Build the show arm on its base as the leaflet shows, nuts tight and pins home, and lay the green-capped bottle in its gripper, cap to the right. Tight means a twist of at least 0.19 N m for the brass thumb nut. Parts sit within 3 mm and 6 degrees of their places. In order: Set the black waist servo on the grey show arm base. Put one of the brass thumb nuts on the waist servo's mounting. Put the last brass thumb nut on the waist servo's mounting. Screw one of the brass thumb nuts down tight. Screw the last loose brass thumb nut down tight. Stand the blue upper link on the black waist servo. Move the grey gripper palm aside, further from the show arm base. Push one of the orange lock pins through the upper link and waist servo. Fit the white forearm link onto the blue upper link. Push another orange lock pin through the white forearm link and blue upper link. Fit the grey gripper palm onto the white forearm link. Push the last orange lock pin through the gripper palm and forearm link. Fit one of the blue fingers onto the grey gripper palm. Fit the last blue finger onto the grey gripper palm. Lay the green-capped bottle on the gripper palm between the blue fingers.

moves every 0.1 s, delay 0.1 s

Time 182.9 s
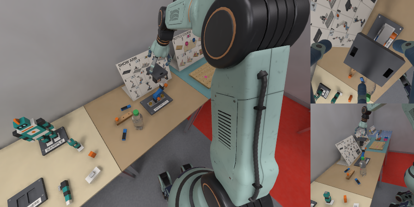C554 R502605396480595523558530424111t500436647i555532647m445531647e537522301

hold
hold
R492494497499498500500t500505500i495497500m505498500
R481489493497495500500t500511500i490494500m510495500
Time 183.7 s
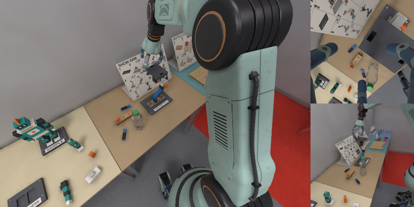C554 R489602391480597515567524429088t500447647i545526647m455526647e532524302

R452514479494489498500t500506500i489494500m510494500
R454519478494490498500t500511500i489494500m511494500
R460528480495491498500t500512500i494497500m509495500
R465537481495492498500t500512500i495497500m505498500
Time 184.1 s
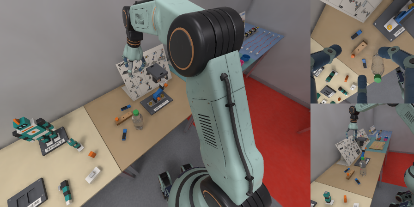C554 R468608381483598503578515439064t500455647i532518647m467519647e522530306

R470542481496493499500t500503499i496497499m504498499
R474542482497493499500t500511497i483490494m516491494
R475544480497493499500t500504499i496498499m504498499
R476544478497494499500t500512497i489494496m511493496
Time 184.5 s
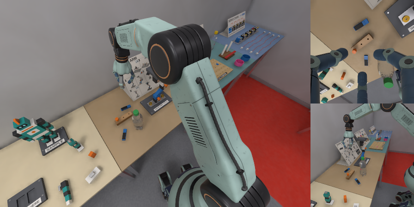C554 R455626373486599495585509448042t500466646i523513645m477514645e513538309

R477544476497494498500t500500502i507505503m492504503
R479543475497493498500t500498502
R480543474497493499500
R481543473497494499500i504502501
